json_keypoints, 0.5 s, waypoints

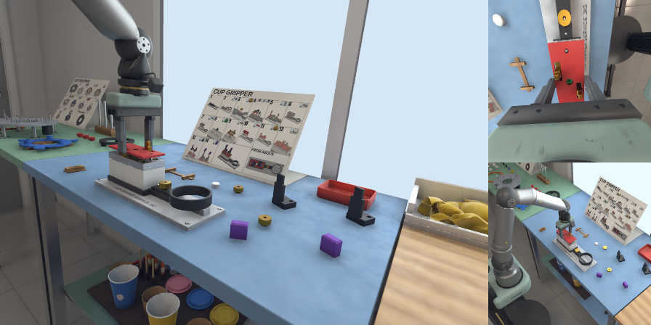R 465 -8 108, 0 0 -100, -100 -1 0, 58. Base. Camera 116 -573 246, 79 56 -25, 59 -80 8
{"arm": {"points": [465.7, -8.2, 227.8, 504.2, -7.7, 107.7, 426.7, -8.2, 107.9]}, "base": [0.0, 0.0, 0.000]}

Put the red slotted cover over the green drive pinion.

{"arm": {"points": [465.8, -8.2, 216.6, 499.3, -7.7, 96.5, 431.8, -8.2, 96.7]}}
